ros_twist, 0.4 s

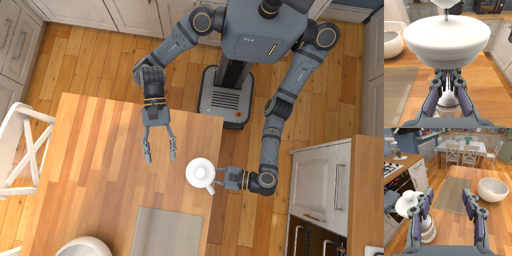R 595 -270 1337, 93 24 -26, 25 -97 0, 58. L 624 -141 1171, -1 -97 -26, -100 1 0, 4. Camera 625 -173 2062, -17 -3 -98, -16 99 0

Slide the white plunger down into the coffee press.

right_twist: {linear: {x: 0.000, y: 0.000, z: 0.000}, angular: {x: 0.00, y: 0.00, z: 0.00}}
right_gripper: {position: 0.058}
left_twist: {linear: {x: 0.003, y: -0.001, z: -0.021}, angular: {x: 0.00, y: 0.00, z: 0.00}}
left_gripper: {position: 0.000}
